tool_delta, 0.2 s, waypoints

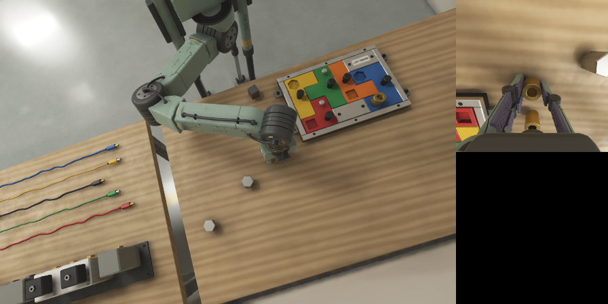R 26 742 206, 0 100 0, -96 0 -29, 31. Base. Camera 769, -16 94 29, 99 16 0

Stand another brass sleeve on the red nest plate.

R500500484500500500469
